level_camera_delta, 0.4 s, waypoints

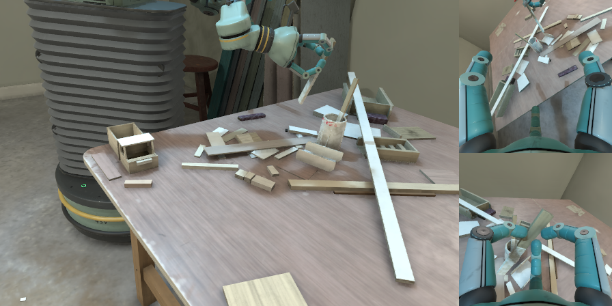R 253 159 788, 98 19 7, 2 22 -97, 20, tips 0 -23 133, 16 9 132, -11 8 133. L 92 122 1172, 48 48 -74, -87 12 -48, 142, tips 0 82 147, 71 -41 147, -71 -41 147. Camera 437, 4 49 87, 100 -8 0

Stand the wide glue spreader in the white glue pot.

R557501528471485466485t500504498i501499500m501496498 L500500500
